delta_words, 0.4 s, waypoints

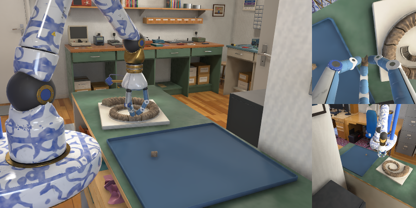R -72 357 974, 0 100 -1, 46 1 89, 13, tips 0 -15 147, 15 9 147, -10 6 146. Base. Camera 441, 1 32 95, 100 -2 0

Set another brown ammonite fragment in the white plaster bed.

R away 27 cw 27 close 13t500503498i496496498m501501500 B500500500
